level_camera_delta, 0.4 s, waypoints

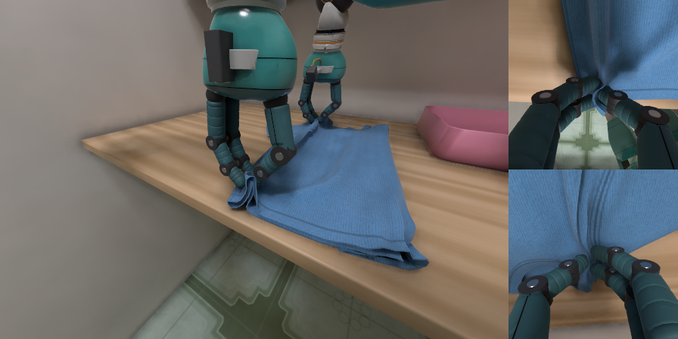R 163 109 468, 7 98 18, -84 -4 55, 0, tips 0 -13 146, 12 5 147, -12 3 147. L -8 110 181, -1 100 1, 84 2 -54, 0, tips 0 12 145, 12 -2 147, -12 -3 145. Base. Head -3 30. Camera 947, 0 50 87, 100 0 0

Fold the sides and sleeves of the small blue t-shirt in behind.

R516477487507500494500t500516493i500490496m500488494 L517479489500500501500t500487494i500511495m500507497 B500500500 E503498
